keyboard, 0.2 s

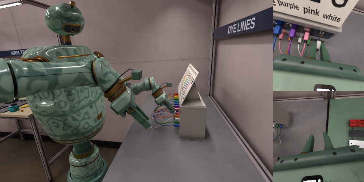R 12 222 414, 61 79 2, 3 1 -100, 30. L 188 370 802, 60 79 -14, -23 1 -97, 13. Base. Camera 528, -2 28 96, 100 8 0

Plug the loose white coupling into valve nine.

L> d5 r1 s2 x13
